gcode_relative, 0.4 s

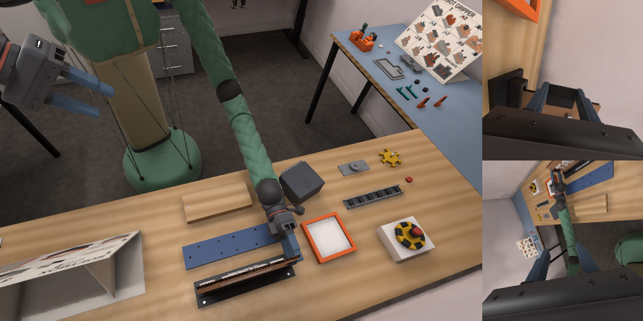R 683 -205 495, 25 65 -71, -26 -66 -70, 50. L 1090 25 96, 94 -34 -7, 9 3 100, 51. Camera 1112 -220 823, -43 37 -83, 61 79 4

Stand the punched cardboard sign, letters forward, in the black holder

T1 G91 G1 X-0.3 Y0.1 Z0.2
T2 G91 G1 X-3.3 Y7.6 Z-0.7 A-1.5 B-3.4 C0.3 S40.9
